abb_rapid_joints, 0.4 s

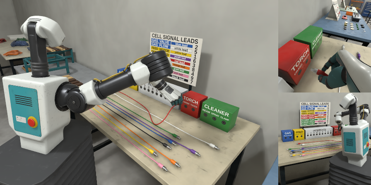R joints -4 119 104 -111 83 -25, 426 -543 107, 43 -26 -86, -50 -87 1, 3, tips 17 35 125, 16 60 126, 6 45 62, -10 43 56, -22 42 51. Torso joints 217. Base. Camera -508 -605 587, 87 27 -42, 30 -95 1
MoveAbsJ [-4.0,119.2,104.4,-111.1,83.4,-25.3], vmax, fine, tool0;
g_MoveTo 2.6;
Set_thumb [16.7,34.7,124.7];
Set_index [15.6,59.8,125.5];
Set_middle [6.4,44.8,62.5];
Set_ring [-9.7,43.2,55.7];
Set_little [-22.1,41.9,51.0];
Set_torso [217.4];
Set_base [0.0,0.0,0.0];

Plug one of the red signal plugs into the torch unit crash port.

MoveAbsJ [-15.3,123.6,99.7,-109.6,74.1,-20.5], vmax, fine, tool0;
g_MoveTo 0.0;
Set_thumb [17.7,45.7,120.7];
Set_index [17.6,48.8,121.5];
Set_middle [6.4,44.8,62.4];
Set_ring [-9.8,43.4,55.5];
Set_little [-21.5,41.2,51.3];
Set_base [0.0,0.1,0.0];
